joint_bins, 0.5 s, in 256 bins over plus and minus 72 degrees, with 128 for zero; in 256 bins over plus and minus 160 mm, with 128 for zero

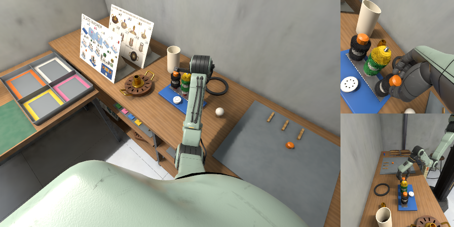R joints -33 30 103 -9 -97 10, 619 335 156, 0 -1 -100, 95 32 0, 32, tips 18 31 148, 30 82 150, 8 82 149, -13 49 74. Torso joints 658. Base. Camera 83 48 767, 42 38 -82, 67 -74 0

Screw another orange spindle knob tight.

141 132 121 169 128 76 56 128 131 129 128 124 128 128 125 129 128 128 131 128 128 128 128
